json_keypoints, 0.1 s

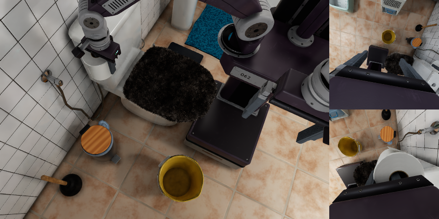R 316 -571 828, -1 0 -100, 0 -100 0, 32. L 403 -58 1117, 0 0 -100, 0 -100 0, 110. Camera 661 -218 1566, -37 -12 -92, -44 89 6
{"right": {"points": [316.3, -570.4, 947.5, 315.6, -544.9, 827.5, 315.6, -596.5, 827.6]}, "left": {"points": [403.6, -57.9, 1236.9, 403.4, -122.7, 1116.8, 403.6, 7.3, 1117.0]}}

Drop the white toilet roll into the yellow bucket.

{"right": {"points": [342.3, -541.7, 932.4, 342.0, -517.6, 812.3, 342.0, -566.4, 812.4]}}
